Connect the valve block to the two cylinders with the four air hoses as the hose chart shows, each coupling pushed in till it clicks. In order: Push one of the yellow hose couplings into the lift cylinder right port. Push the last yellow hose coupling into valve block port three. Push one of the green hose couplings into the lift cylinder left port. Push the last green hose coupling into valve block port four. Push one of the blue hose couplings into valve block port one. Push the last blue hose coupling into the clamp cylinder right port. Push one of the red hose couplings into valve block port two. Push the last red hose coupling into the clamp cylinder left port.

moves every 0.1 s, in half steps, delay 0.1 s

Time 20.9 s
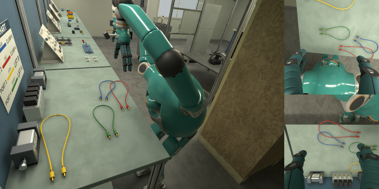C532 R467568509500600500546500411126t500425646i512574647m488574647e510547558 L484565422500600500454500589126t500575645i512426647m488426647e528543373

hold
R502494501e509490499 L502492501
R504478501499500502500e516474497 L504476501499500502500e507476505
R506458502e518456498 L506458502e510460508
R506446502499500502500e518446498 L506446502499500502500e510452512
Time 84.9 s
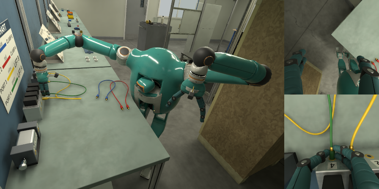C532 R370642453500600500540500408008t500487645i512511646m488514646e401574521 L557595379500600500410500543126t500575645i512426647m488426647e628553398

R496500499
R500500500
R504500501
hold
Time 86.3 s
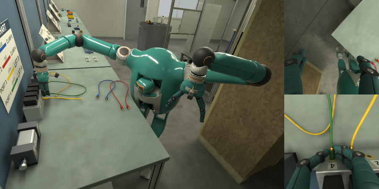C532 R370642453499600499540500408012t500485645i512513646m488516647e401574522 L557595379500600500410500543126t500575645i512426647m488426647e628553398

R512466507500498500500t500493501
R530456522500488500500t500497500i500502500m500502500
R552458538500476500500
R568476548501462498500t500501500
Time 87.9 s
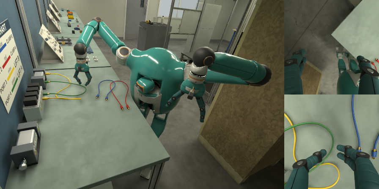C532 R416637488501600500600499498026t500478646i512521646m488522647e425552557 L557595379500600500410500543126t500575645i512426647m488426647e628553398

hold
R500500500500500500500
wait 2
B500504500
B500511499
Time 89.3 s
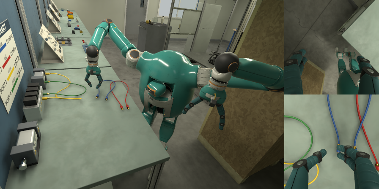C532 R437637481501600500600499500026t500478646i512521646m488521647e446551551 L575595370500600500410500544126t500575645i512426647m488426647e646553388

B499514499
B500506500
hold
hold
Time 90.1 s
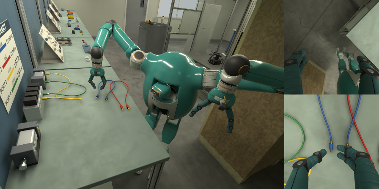C532 R442637479501600500600499500026t500478646i512521646m488521647e452551548 L581595367500600500410500544126t500575645i512426647m488426647e651553385

R496556501500508500500
R496560501499508502500
R498550499
R500534500
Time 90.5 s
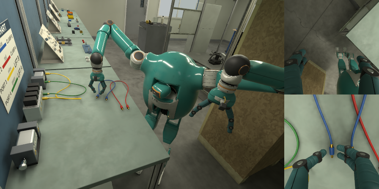C532 R442646479501600500600499495026t500478646i512521646m488521647e448552544 L581595367500600500410500544126t500575645i512426647m488426647e652554385

R500518500
hold
hold
hold
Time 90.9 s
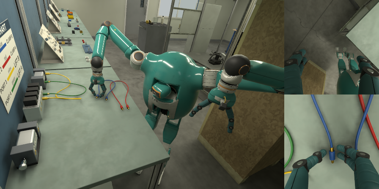C532 R442652479500600500600500494026t500478645i512521646m488521646e446553542 L581595367500600500410500544126t500575645i512426647m488426647e652553385

hold
Rt500505500i500496500m500495500
hold
Rt500505500i500496500
Rt500505500i500496500m500495500
Rt500505500i500496500m500495500
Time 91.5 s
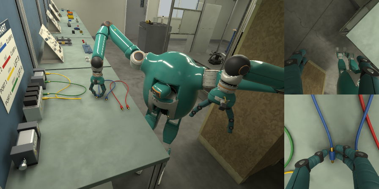C532 R442652479500600500600500494017t500483645i512517646m488517646e446553542 L581595367500600500410500544126t500575645i512426647m488426647e652553385

Rt500505500i500496500m500495500
Rt500500499i500496500m500500499
Rt500499500i500496501
Ri500498500m500501499
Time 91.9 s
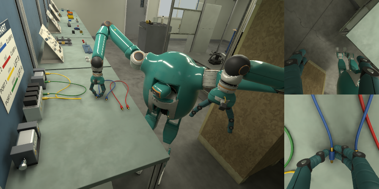C532 R442652479500600500600500494012t500485646i512514646m488515647e446553542 L581595367500600500410500544126t500575645i512426647m488426647e652553385

Rt500510497i500496498m500492498
Rt500519492i500490495m500486496
Rt500525488i500485493m500481493
Rt500523488i500484492
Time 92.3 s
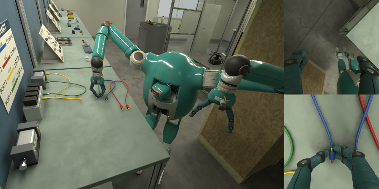C532 R442652479500600500600500494009t500487645i512512646m488514646e446553542 L581595367500600500410500544126t500575645i512426647m488426647e652554385

hold
hold
R499480497i500484493
R494456494500502500500
R483430481502510501500
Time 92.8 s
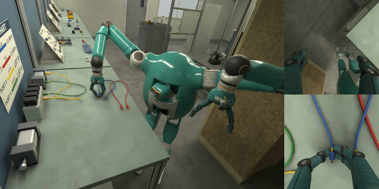C532 R442651479500600500600500494008t500488645i512512646m488514646e447553543 L581595367500600500410500544126t500575645i512426647m488426647e652554385

R472418466503522499500
R455428443501534498500
R440454425500542500500
R431480413500548500500
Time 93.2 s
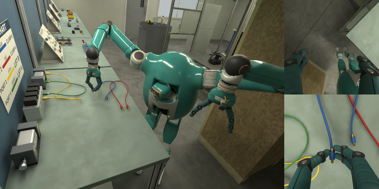C532 R436635471500600500598500479008t500488645i512512646m488514646e446554542 L581595367500600500410500544126t500575645i512426647m488426647e652553385

R429498408500554500500
R428504410500554500500
R429506413501554503500
R430508411501554503500
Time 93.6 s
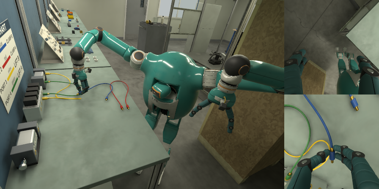C532 R423633454501600501586499448008t500488645i512512646m488514646e432564525 L581595367500600500410500544126t500575645i512426647m488426647e652553385

R430512411499552502500e470548406
R429516415499546502500e479538405
R429518421499538502500
R433526439499528502500
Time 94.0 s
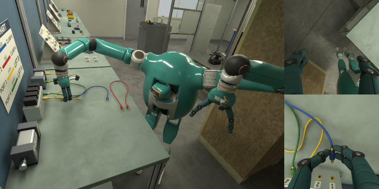C532 R406635433502600501556500417008t500488645i512512646m488514646e425575505 L581595367500600499410500544126t500575645i512426647m488426647e652553385

R439528457499518504500
R452524474
R467518486
R483508494
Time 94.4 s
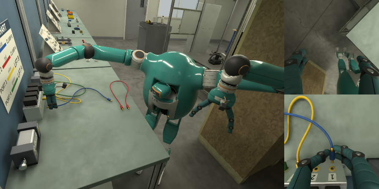C532 R395640423502600501543500410008t500488645i512512646m488514646e425582490 L581595367500600500410500544126t500575645i512426647m488426647e652553385

R494502498
R498500499
hold
hold
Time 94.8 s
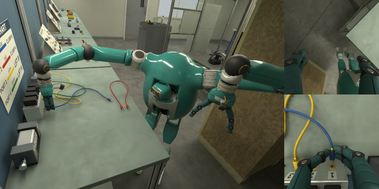C532 R391642422501600500544500410008t500488645i512512646m488514646e425583489 L581595367500600500410500544126t500575645i512426647m488426647e652553385

hold
R492500497499500502500
R487500495499500504500
R487500495
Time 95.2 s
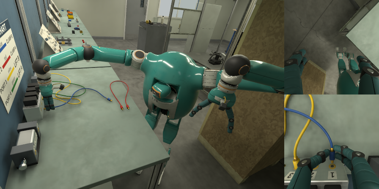C532 R391642422500600500544500410008t500488645i512512646m488514646e425583488 L581595367500600500410500544126t500575645i512426647m488426647e652553385

R489500494
R491498495
R491498497
hold
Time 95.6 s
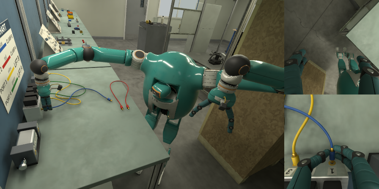C532 R388642420499600500544500410008t500488645i512512646m488514646e425583486 L581595367500600500410500544126t500575645i512426647m488426647e652553385

hold
hold
R492502497
R489502496
R487502495
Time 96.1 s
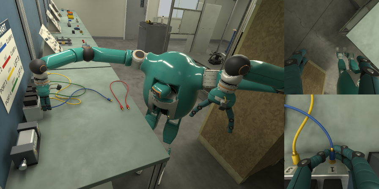C532 R387642420499600500544500410008t500488645i512512646m488514646e425584485 L581595367500600500410500544126t500575645i512426647m488426647e652553385

R485502495
R483500494
R481500493499502502500
R483502494
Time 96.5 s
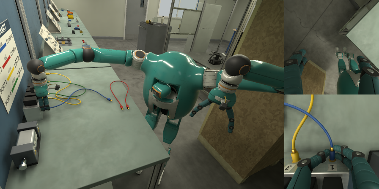C532 R386642419499600500544500410008t500488645i512512646m488514646e426584483 L581595367500600500410500544126t500575645i512426647m488426647e652553385

hold
hold
hold
R492502497
R498502499
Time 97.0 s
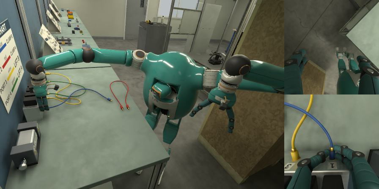C532 R385642419499600500543500410008t500488645i512512646m488514646e426584482 L581595367500600500410500544126t500575645i512426647m488426647e652553385

R500502500
R504502501
hold
hold
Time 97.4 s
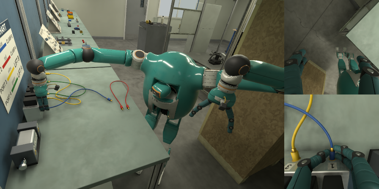C532 R385642419498600499543500410008t500488645i512512646m488514646e426584483 L581595367500600500410500544126t500575645i512426647m488426647e652553385

hold
R504500501
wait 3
R502502501t500519490i500486494m500484493
R500502500t500508495i500495497m500493496
Rt500495500i500505500m500503500
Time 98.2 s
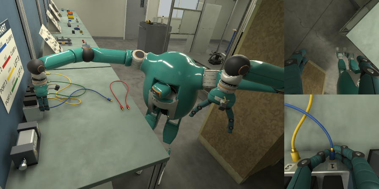C532 R385642419498600499543500410008t500488645i512512646m488514646e426584484 L581595367500600500410500544126t500575645i512426647m488426647e652553385

R502498501t500490501i500509501m500507501
R505482504t500490501i500510501m500507501
R512464507500496500500i500507501
R534456519500482500500t500497500i500503500m500502500
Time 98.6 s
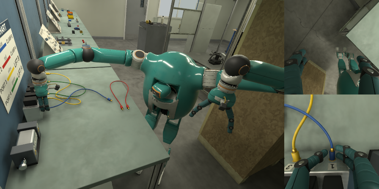C532 R386640420499600500543500410022t500480645i512519646m488519647e426583484 L581595367500600500410500544126t500575645i512426647m488426647e652553385

R559460532500466500500t500500501
R571478539501450498500t500501500i500499500
R571496539501440498500
R568506535501434498500
